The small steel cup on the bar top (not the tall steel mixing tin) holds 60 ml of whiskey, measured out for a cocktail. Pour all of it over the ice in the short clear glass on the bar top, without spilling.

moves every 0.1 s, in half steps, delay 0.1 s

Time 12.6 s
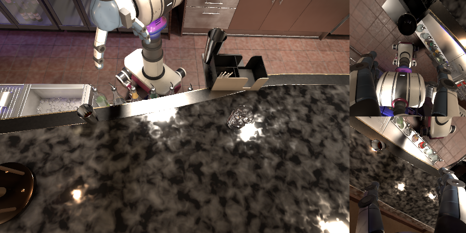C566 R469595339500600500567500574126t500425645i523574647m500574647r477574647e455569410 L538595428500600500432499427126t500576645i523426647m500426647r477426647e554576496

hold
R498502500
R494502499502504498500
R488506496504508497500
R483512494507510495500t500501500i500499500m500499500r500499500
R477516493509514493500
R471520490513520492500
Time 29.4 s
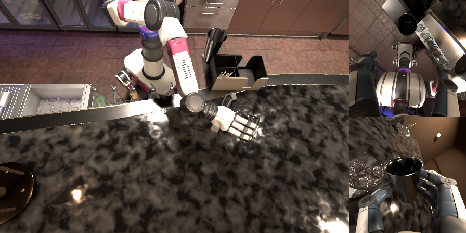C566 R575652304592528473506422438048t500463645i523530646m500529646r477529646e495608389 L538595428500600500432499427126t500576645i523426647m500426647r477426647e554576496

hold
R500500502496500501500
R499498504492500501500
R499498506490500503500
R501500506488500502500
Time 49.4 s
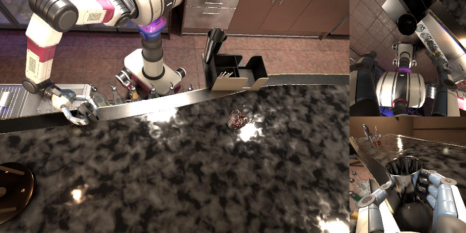C566 R421675325585525454453499412048t500464645i523530646m500529646r477529646e414599377 L538595428500600500432499427126t500576645i523426647m500426647r477426647e554576496

hold
hold
R500502500t500508499i500495499m500496499r500496499
Rt500501500i500499500m500499500r500500501
Rt500499500i500502500m500502500r500502500
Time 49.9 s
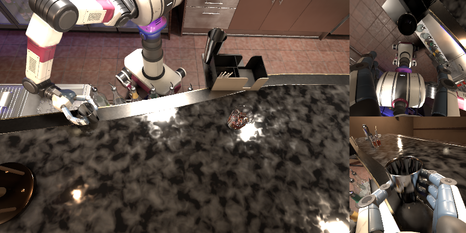C566 R421675325585525454453499412049t500463645i523530646m500530646r477529646e414599377 L538595428500600500432499427126t500576645i523426647m500426647r477426647e554576496

Rt500497500i500503500m500503500r500503500
R500502500500500498500t500496500i500504500m500504500r500504500
Rt500492500i500509500m500510500r500511500
R500500500500500500500t500485500i500517500m500518500r500518500
Rt500485500i500517500m500518500r500519500
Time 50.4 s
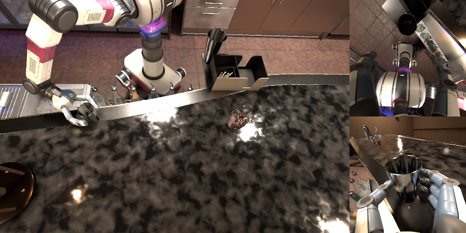C566 R421676325585525454453500412062t500457645i523538647m500537647r477537647e414599377 L538595428500600500432499427126t500576645i523426647m500426647r477426647e554576496

Rt500490500
Ri500506500
Rt500499500
hold
hold
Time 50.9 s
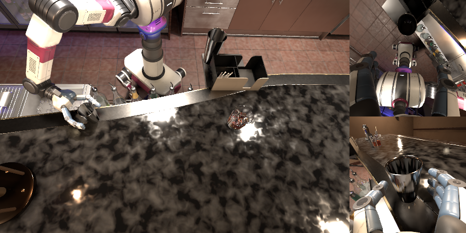C566 R421676325585525454453500412089t500446645i523552647m500552647r477553647e414599377 L538595428500600500432499427126t500576645i523426647m500426647r477426647e554576496

hold
hold
R498498502
R491496505t500498500i500501500m500502500r500501500
R485492508
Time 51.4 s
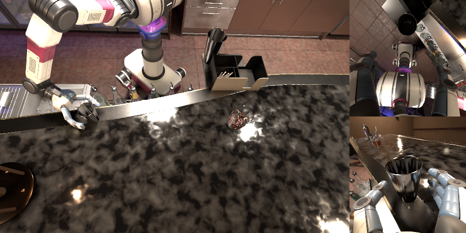C566 R421675325585525454453500412089t500446645i523553647m500552647r477553647e414599377 L538595428500600500432499427126t500576645i523426647m500426647r477426647e554576496

R476490511t500497500i500503500m500502500r500502500
R472488514t500498500i500502500
R466484516t500497500i500503500m500503500r500503500
R463478517e496498503
R465472520t500496500i500504500m500504500r500504500
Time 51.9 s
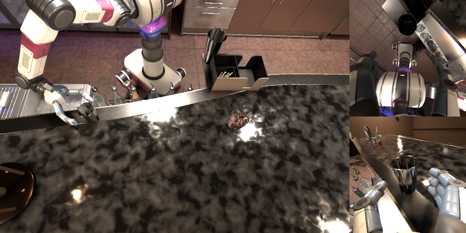C566 R413672329585525454453500412095t500443645i523555647m500556647r477555647e412598379 L538595428499600500432499427126t500576645i523426647m500426647r477426647e554576496

R469468518
R474464515t500496500i500504500m500504500r500504500
R480462511
R485460510t500496500i500503500m500504500r500504500
R487456508
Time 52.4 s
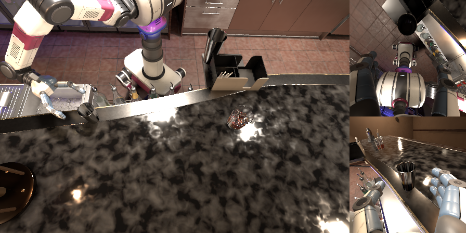C566 R406662333585525454453500412104t500439645i523560647m500560647r477560647e411595381 L538595428499600500432499427126t500576645i523426647m500426647r477426647e554576496

R489452507t500496500i500504500m500503500r500503500e511482512
R493448505e515480512
R496446501t500497500i500504500m500503500r500503500e514478514
R498444502e514478516
R500446500t500497500i500502500m500503500r500503500
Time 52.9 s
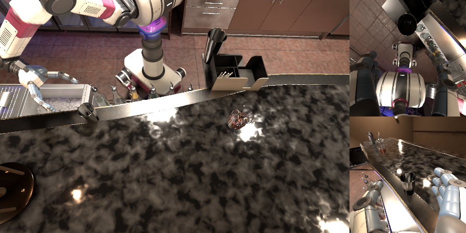C566 R404649334585525454453500412113t500434645i523565647m500565647r477564647e415589385 L538595428500600500432499427126t500576645i523426647m500426647r477426647e554576496

R500450500
R500458498t500498500i500502500m500502500r500502500
R498466498
R500472498
R500482498
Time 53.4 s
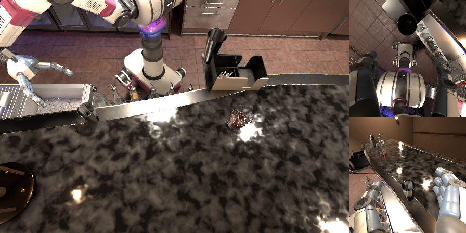C566 R404637334585525454453500412119t500431645i523568647m500568647r477568647e418584389 L538595428500600500432499427126t500576645i523426647m500426647r477426647e554576496

R502490498
hold
R500500500
hold
hold
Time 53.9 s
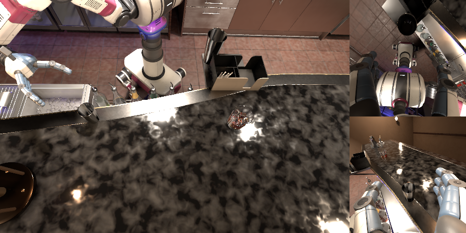C566 R404635334585525454453500412120t500431645i523568647m500568647r477568647e418583390 L538595428500600500432499427126t500576645i523426647m500426647r477426647e554576496

hold
hold
hold
hold
hold
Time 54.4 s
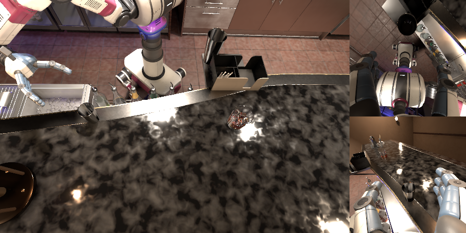C566 R404635334585525454453500412120t500431645i523568647m500568647r477568647e418583390 L538595428500600500432499427126t500576645i523426647m500426647r477426647e554576496

hold
hold
hold
hold
hold
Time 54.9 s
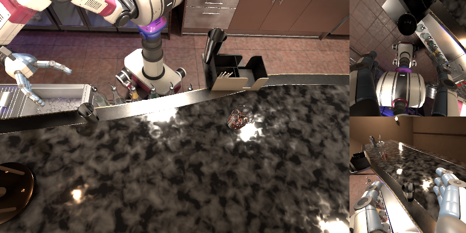C566 R404635334585525454453500412120t500431645i523568647m500568647r477568647e418583390 L538595428500600500432499427126t500576645i523426647m500426647r477426647e554576496

hold
hold
hold
hold
hold
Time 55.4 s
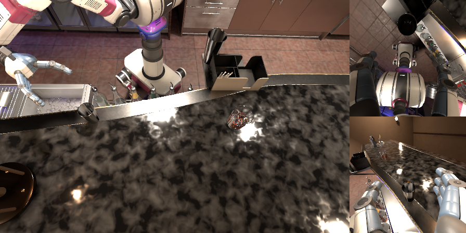C566 R404635334585525454453500412120t500431645i523568647m500568647r477568647e418583390 L538595428500600500432499427126t500576645i523426647m500426647r477426647e554576496

done
